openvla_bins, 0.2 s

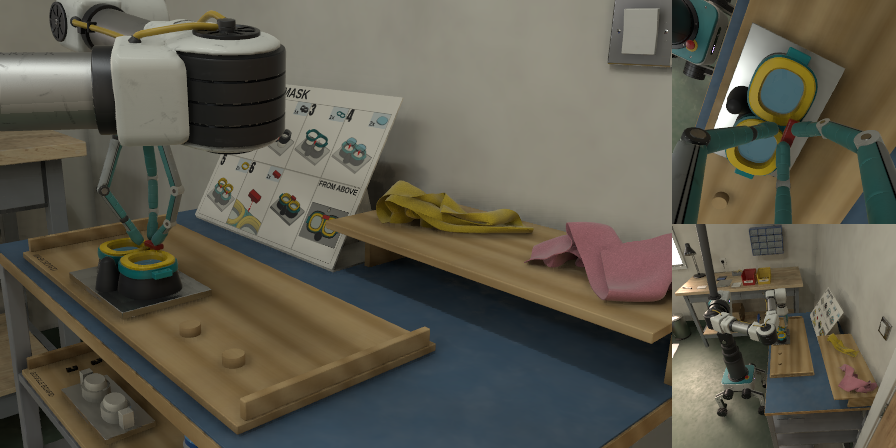R -267 15 978, -1 96 28, 82 -15 55, 15, tips 0 -14 200, 12 9 200, -12 6 200. Base. Camera 380, 1 -96 -28

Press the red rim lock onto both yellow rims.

128 126 128 128 126 128 56 128 119 128 138 133 128 121 133 127 128 128 128
